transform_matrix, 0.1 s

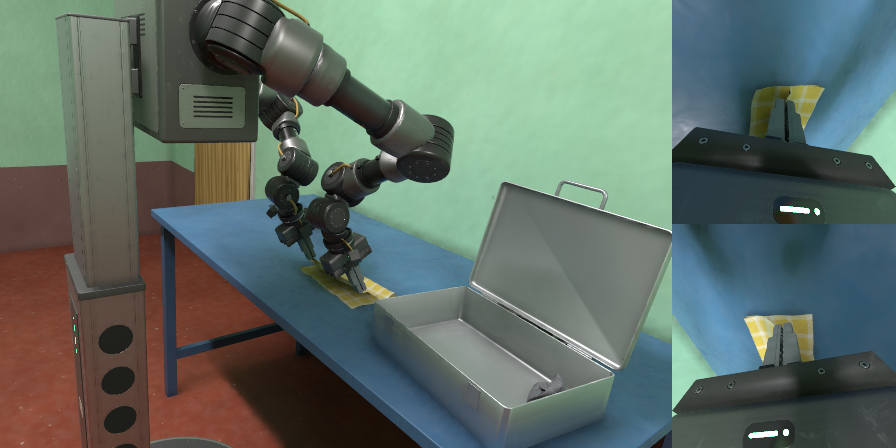R 418 -152 51, 47 -5 -88, -88 -4 -47, 2. L 426 97 45, 47 2 -88, 88 3 47, 2. Base. Camera -268 -1038 541, 54 79 -29, 84 -54 8
right matrix: 0.013 -0.883 0.469 0.418 -0.998 -0.043 -0.054 -0.152 0.067 -0.467 -0.881 0.051; gripper: 0.002
left matrix: -0.036 0.881 0.472 0.426 0.999 0.032 0.016 0.097 -0.001 0.472 -0.881 0.045; gripper: 0.002
base: 0.000 0.000 0.000

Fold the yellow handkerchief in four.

right matrix: 0.011 -0.882 0.471 0.419 -0.997 -0.043 -0.058 -0.153 0.071 -0.469 -0.880 0.064; gripper: 0.000
left matrix: -0.036 0.881 0.472 0.428 0.999 0.032 0.017 0.096 0.000 0.473 -0.881 0.055; gripper: 0.005
